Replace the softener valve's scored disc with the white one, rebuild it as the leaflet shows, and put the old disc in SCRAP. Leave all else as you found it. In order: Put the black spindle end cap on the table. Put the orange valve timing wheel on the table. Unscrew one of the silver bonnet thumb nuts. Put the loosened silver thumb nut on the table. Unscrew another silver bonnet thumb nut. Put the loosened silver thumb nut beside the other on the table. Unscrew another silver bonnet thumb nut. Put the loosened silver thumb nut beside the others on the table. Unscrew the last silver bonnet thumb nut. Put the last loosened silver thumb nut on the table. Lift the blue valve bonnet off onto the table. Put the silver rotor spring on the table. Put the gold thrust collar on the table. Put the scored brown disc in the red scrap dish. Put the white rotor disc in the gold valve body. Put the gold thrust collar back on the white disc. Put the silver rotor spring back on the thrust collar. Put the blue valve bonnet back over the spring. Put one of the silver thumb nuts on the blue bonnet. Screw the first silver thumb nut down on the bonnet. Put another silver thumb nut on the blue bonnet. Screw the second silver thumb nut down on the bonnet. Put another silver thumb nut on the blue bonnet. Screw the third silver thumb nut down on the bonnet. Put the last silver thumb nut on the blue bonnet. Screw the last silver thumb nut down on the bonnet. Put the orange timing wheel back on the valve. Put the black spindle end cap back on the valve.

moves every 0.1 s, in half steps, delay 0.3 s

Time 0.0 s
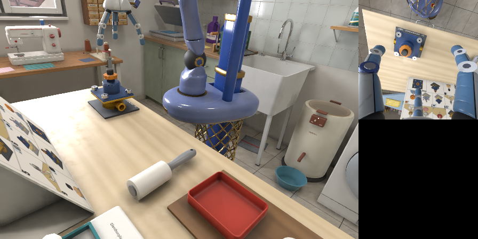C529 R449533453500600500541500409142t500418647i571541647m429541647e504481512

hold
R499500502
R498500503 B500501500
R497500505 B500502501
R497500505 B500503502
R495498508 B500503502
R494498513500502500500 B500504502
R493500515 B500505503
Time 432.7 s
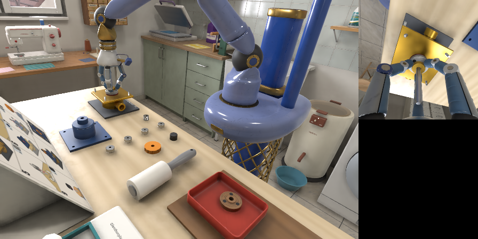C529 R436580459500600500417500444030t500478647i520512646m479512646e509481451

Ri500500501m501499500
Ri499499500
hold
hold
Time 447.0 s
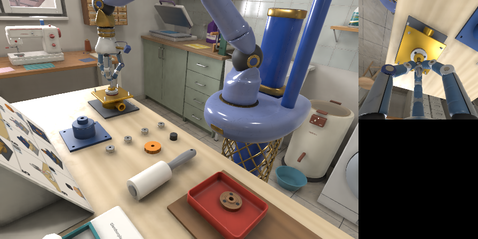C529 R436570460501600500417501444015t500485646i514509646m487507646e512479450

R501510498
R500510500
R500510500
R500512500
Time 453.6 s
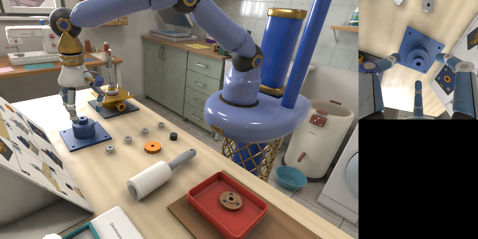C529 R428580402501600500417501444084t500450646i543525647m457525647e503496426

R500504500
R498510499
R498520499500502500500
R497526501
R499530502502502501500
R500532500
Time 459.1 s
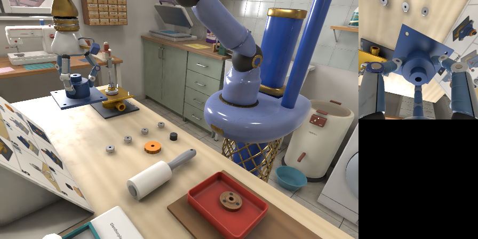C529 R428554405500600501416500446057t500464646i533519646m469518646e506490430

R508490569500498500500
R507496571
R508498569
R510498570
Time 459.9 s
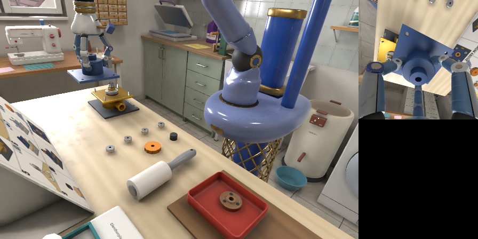C529 R432549432500600500417500445057t500464646i533519646m469518646e513479442

R509500565
R508498559
R507498552
R507498542
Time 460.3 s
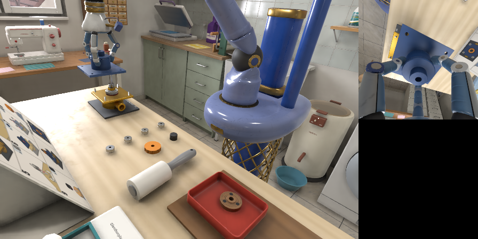C529 R434549447500600500417500445057t500464646i533519646m469518646e515476448

R506502532
R505506522501500498500
R502508511
R501508503
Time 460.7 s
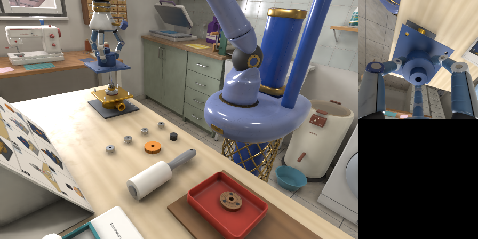C529 R435549457500600500417500445057t500464646i533519646m469518646e516475451

hold
Ri466479483m534483483
hold
hold
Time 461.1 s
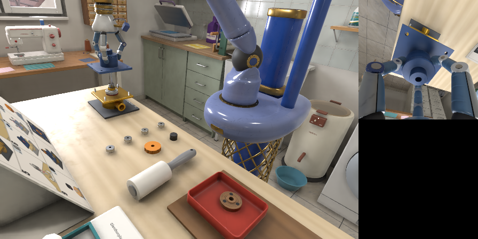C529 R436551459501600501417501445057t500464646i533519646m469518646e516476452

hold
R502500501
R501502503
R499504502
R500508500
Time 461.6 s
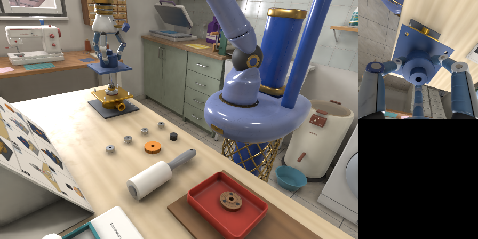C529 R436551459501600501417501445057t500464646i533519646m469518646e516476452

R500510500
R502510501
R502508501
R501508498499500502500
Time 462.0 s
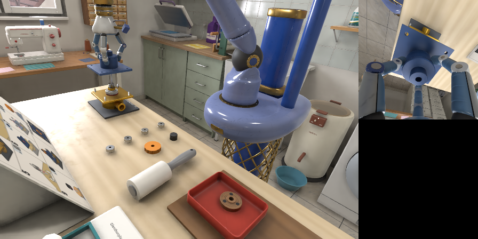C529 R436553459501600501417501445057t500464646i533519646m469518646e515476452

R501510498
R500510500
R500510500
R500510500i465481483m533482483
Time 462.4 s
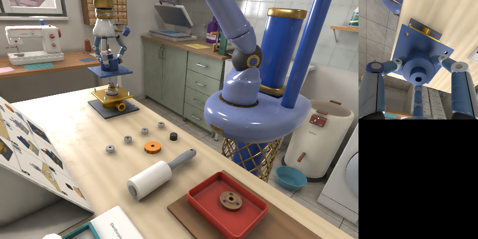C529 R436555459500600500417500445057t500464646i533519646m469518646e515476452

R500510500
R500510500
R500510500
R501510498
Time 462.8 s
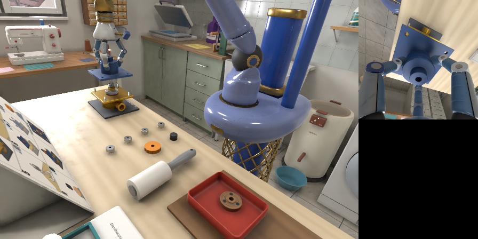C529 R436558459500600500417500445057t500464646i533519646m469518646e515476452

R501510498
R500508500
R500508500
R502508501
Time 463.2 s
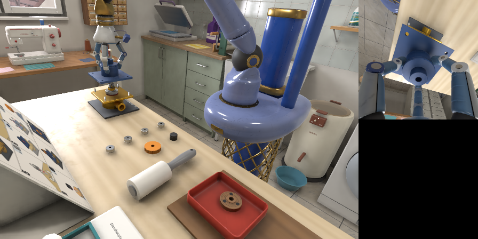C529 R436561459500600500417500445057t500464646i533519646m469518646e514477452

R502506501
R500506500
R500506500
R500504500e495504492
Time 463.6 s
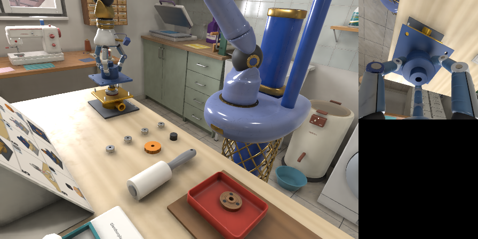C529 R436563459500600500417500445057t500464646i533519646m469518646e514477452

R502504501
hold
R500502500
R500502500
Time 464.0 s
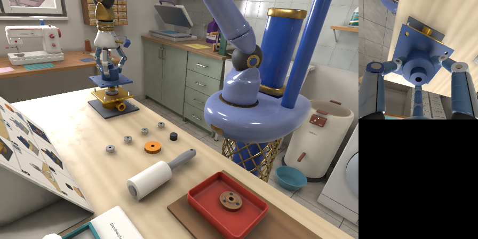C529 R436564459500600500417500445057t500464646i533519646m469518646e513478451

R500504500
hold
R500502500
R500504500
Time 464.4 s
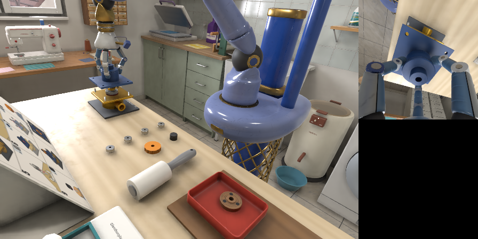C529 R436565459500600500417500445057t500464646i533519646m469518646e513478450

R500504500
R500502500
R500502500
R500504500
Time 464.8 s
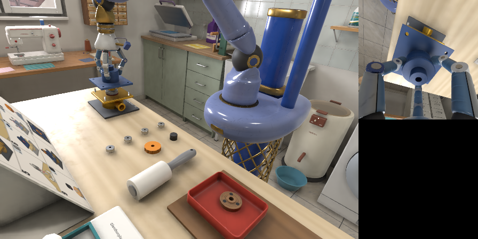C529 R436566459500600500417500445057t500464646i533519646m469518646e513478450

R500506500
R500506500
R501506498
R503508499
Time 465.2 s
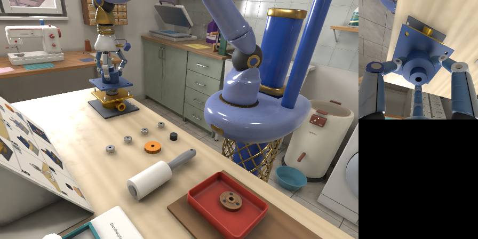C529 R436567459500600500417500445057t500464646i533519646m469518646e513478450

R502508501
R500508500
R500506500
R500506500
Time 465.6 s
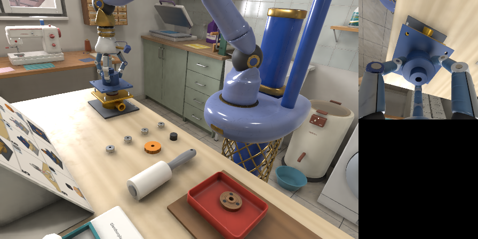C529 R436569459500600500417500445057t500464646i533519646m469518646e512479450

R500506500
R500506500
hold
R500500500
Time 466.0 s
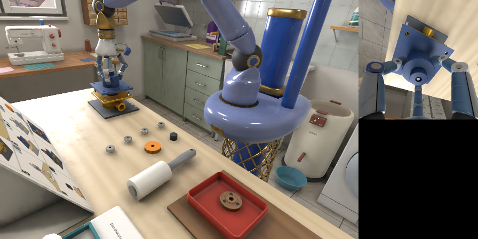C529 R436571459500600500417500445057t500464646i533519646m469518646e511479450

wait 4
R499500502
hold
R500502500t501526490i465480483m533483484
R500502500
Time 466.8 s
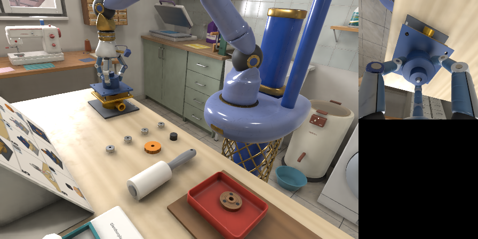C529 R436572459500600500417500445057t500464646i533519646m469518646e511479450

R500502500
hold
R502502501
hold
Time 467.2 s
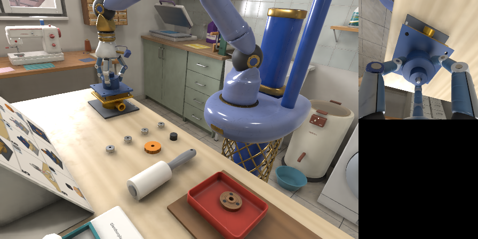C529 R436573459500600500417500445057t500464646i533519646m469518646e511480450

R500502500
R500502500
R500502500
R500502500
